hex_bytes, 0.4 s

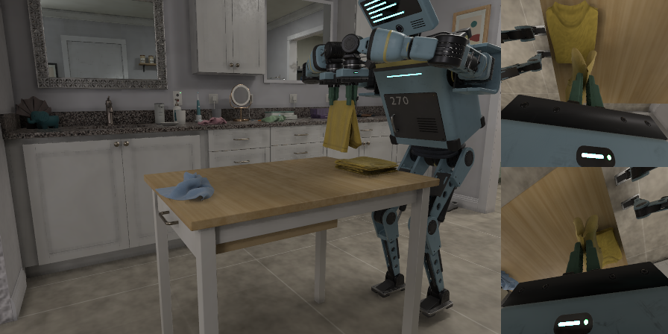R 348 -5 1438, 0 100 0, 97 0 25, 8. L 383 -4 1303, 0 100 0, -97 0 -25, 8. Base. Camera 1017, 0 18 98, 100 1 0

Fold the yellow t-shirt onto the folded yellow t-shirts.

800800800800800800ED5800800800800800800ECA879A0670B
